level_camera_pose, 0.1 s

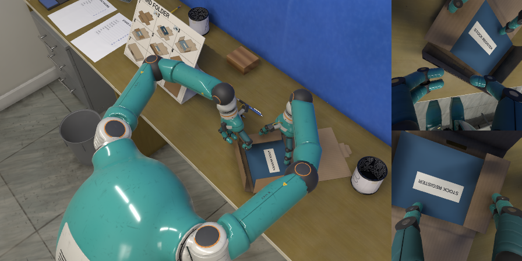R 206 1259 857, -29 95 -10, -48 -5 88, 126, tips 0 -75 146, 12 73 147, -12 72 147. L 73 1211 835, 22 96 -18, 65 -28 -71, 43, tips 0 31 129, 12 -29 130, -12 -29 131. Base. Camera 1302, -5 80 60, 100 7 0
R551815464471595490452495588126t500500500i500500500m500500500 L518803459522596482565472429043t500500500i500500500m500500500 B500500500

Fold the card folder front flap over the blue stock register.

R552815464471595489453496588126i500500499m500497501 L518802459522596481565472429047t500501500i500497501m500499500
